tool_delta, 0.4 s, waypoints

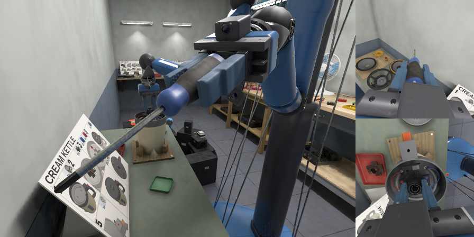R -137 279 887, 0 100 -1, 96 0 28, 31. L 15 38 199, -63 31 -71, -75 0 67, 33. Base. Camera 507, 0 35 94, 100 -1 0

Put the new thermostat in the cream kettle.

R500500504500500500469 L500500500500500500467 B500500500
